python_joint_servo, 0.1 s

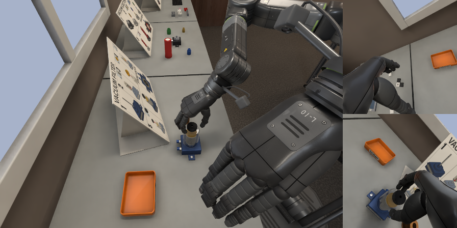R joints 91 58 -99 111 51 -67 73, 506 -270 976, 0 0 -100, 99 -17 0, 48, tips 15 15 125, 23 78 126, 6 78 126, -10 40 66, -22 39 60. L joints 82 -6 -35 69 21 -109 38, 583 -15 1200, 0 0 -100, -100 0 0, 96, tips 15 12 123, 21 -106 124, 4 -106 125, -13 -107 122, -28 -104 102. Torso joints 343. Camera 716 47 1457, -26 -62 -74, -91 42 -3
right.servo_j([1.582, 1.015, -1.733, 1.934, 0.893, -1.169, 1.267])
right.gripper.move(0.048)
right.move_thumb(0.015, 0.015, 0.125)
right.move_index(0.023, 0.078, 0.126)
right.move_middle(0.006, 0.078, 0.126)
right.move_ring(-0.010, 0.040, 0.066)
right.move_little(-0.022, 0.039, 0.060)
left.servo_j([1.431, -0.112, -0.619, 1.210, 0.366, -1.899, 0.658])
left.gripper.move(0.096)
left.move_thumb(0.015, 0.012, 0.123)
left.move_index(0.021, -0.106, 0.124)
left.move_middle(0.004, -0.106, 0.125)
left.move_ring(-0.013, -0.107, 0.122)
left.move_little(-0.028, -0.104, 0.102)
torso.move(0.343)

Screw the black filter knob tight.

right.servo_j([1.584, 1.013, -1.730, 1.919, 0.901, -1.163, 1.252])
right.gripper.move(0.041)
right.move_thumb(0.015, 0.018, 0.125)
right.move_index(0.023, 0.075, 0.126)
right.move_middle(0.006, 0.075, 0.126)
right.move_ring(-0.010, 0.041, 0.066)
right.move_little(-0.021, 0.039, 0.060)
